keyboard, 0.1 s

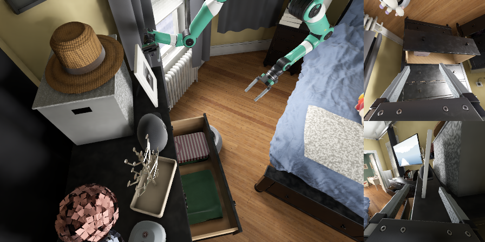R -200 644 820, 12 0 -99, -97 21 -11, 80. L 385 926 815, -66 67 -34, 46 0 -89, 80. Base. Camera 1354, -5 83 56, 100 6 0

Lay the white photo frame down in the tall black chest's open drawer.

R> d1 s11 x8
